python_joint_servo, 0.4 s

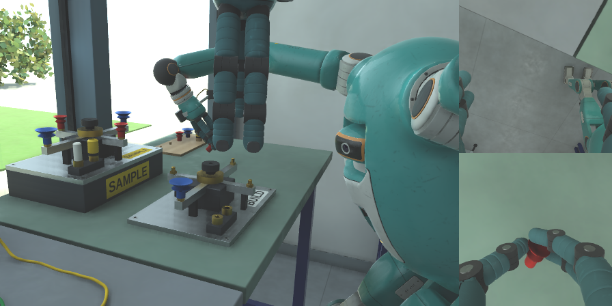R joints 114 63 -89 82 117 -109 -80, 468 -257 884, -53 -13 -84, -51 84 19, 6, tips 0 -15 145, 12 1 145, -12 16 146. L joints 45 129 -9 95 128 -97 101, 392 465 1089, 0 0 -100, 0 -100 0, 126, tips 0 75 145, 12 -74 147, -12 -74 147. Torso joints 385. Base. Camera 390 826 1150, 3 -96 -26, -100 -4 3
right.servo_j([1.986, 1.094, -1.548, 1.434, 2.035, -1.896, -1.393])
right.gripper.move(0.006)
right.move_thumb(0.000, -0.015, 0.145)
right.move_index(0.012, 0.001, 0.145)
right.move_middle(-0.012, 0.016, 0.146)
left.servo_j([0.784, 2.259, -0.151, 1.650, 2.227, -1.700, 1.760])
left.gripper.move(0.126)
left.move_thumb(0.000, 0.075, 0.145)
left.move_index(0.012, -0.074, 0.147)
left.move_middle(-0.012, -0.074, 0.147)
torso.move(0.385)
base.move(0.000, 0.000, 0.000)

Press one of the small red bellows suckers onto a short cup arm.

right.servo_j([2.124, 0.984, -1.829, 1.371, 2.066, -1.961, -1.703])
right.gripper.move(0.000)
right.move_thumb(0.000, -0.010, 0.143)
right.move_index(0.012, 0.002, 0.145)
right.move_middle(-0.012, 0.008, 0.143)
left.servo_j([0.788, 2.260, -0.153, 1.648, 2.228, -1.702, 1.759])
torso.move(0.384)
